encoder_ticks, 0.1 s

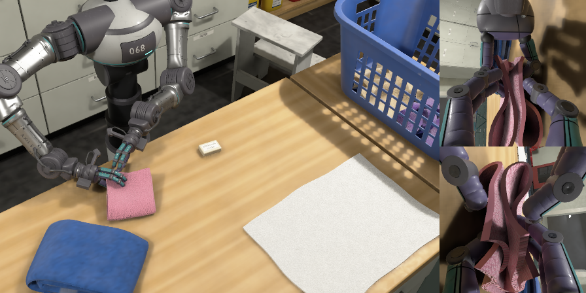R joints 113 65 25 96 -116 38 30, 415 -247 38, 73 66 -18, 21 2 98, 8, tips 0 -15 96, 8 5 98, -8 3 98. L joints 38 -18 127 75 -163 -35 14, 374 -231 46, 52 -81 -25, -26 13 -96, 20, tips 0 15 96, 8 -14 97, -8 -18 97. Torso joints 299. Camera 1234 -649 1076, -53 46 -71, 61 79 5
3328,2788,2335,3137,733,2485,2394,8,0,-15,96,8,5,98,-8,3,98,2484,1847,3488,2898,189,1651,2205,20,0,15,96,8,-14,97,-8,-18,97,299

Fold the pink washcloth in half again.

3327,2788,2336,3136,734,2487,2393,0,0,6,86,8,-13,87,-8,-14,88,2489,1910,3459,2986,194,1618,2253,22,0,15,96,8,-14,97,-8,-22,98,299
